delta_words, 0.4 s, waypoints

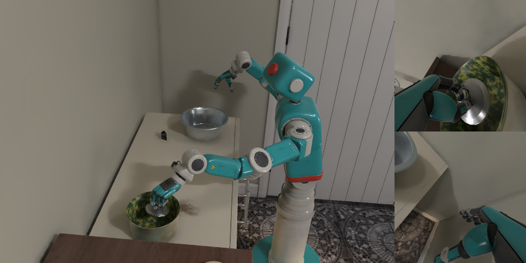R 122 704 1529, 0 100 0, -90 0 44, 63, tips 10 -8 81, 14 69 82, 3 70 83, -8 70 80, -19 69 68. L -105 731 799, -21 97 -13, 82 24 51, 4, tips 12 -22 81, 16 -39 82, 5 -35 81, -7 -28 37, -15 -27 33. Camera 812, 0 52 86, 100 -1 0

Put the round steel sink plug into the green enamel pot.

R right 0 L right 1 down 30 away 1 tipaway 1 tipright 1 close 4t494481491i497510496m498509494r500500500l500500500
